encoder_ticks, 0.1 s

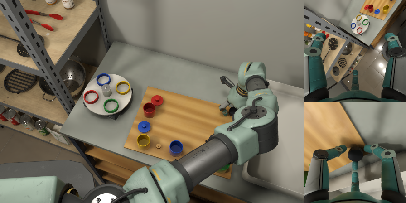R joints 87 66 -120 56 -92 74 -130, 453 -627 875, 0 0 -100, 10 -99 0, 50, tips 0 -33 147, 29 16 146, -28 16 147. L joints 89 49 -37 140 -117 114 -89, 373 134 1263, 46 -50 -73, -80 -60 -8, 142, tips 0 82 147, 71 -41 147, -71 -41 147. Torso joints 430. Base. Camera -30 -308 1784, 52 0 -86, -5 -100 -3
3041,2798,682,2690,1000,2888,568,50,0,-33,147,29,16,146,-28,16,147,3062,2604,1630,3643,711,3344,1035,142,0,82,147,71,-41,147,-71,-41,147,430,0,0,2048

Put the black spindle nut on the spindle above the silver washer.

3042,2798,682,2692,999,2889,568,40,0,-25,147,23,13,146,-22,13,147,3062,2603,1629,3642,711,3344,1034,142,0,82,147,71,-41,147,-71,-41,147,430,0,0,2048
